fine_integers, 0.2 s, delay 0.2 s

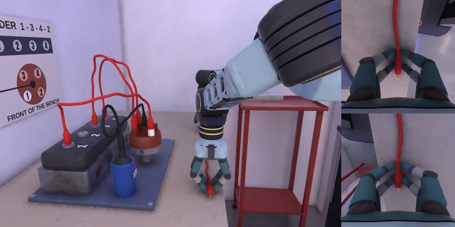R 409 -196 15, 0 0 -100, 99 14 0, 15, tips 18 -15 131, 19 16 131, -19 16 131, -19 -16 131. L 344 234 15, 0 0 -100, -99 -14 0, 14, tips 19 15 131, 19 -15 131, -19 -16 131, -19 16 131. Base. Camera 291 786 366, 26 -92 -28, -96 -26 -2
40887,-19636,1493,-20531,-23723,10,1501,1841,-1512,13121,1857,1609,13076,-1857,1604,13098,-1857,-1564,13111,34390,23435,1500,-23690,20587,-31,1403,1877,1503,13113,1857,-1520,13116,-1857,-1562,13116,-1857,1587,13091,0,0,0

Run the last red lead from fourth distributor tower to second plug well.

40995,-19616,1371,-20545,-23713,4,0,1840,-675,13123,1857,967,13176,-1857,1642,13125,-1857,-1464,13111,34453,23446,1421,-23681,20571,-22,0,1877,661,13113,1857,-714,13117,-1857,-1601,13137,-1857,1659,13113,10,-5,1
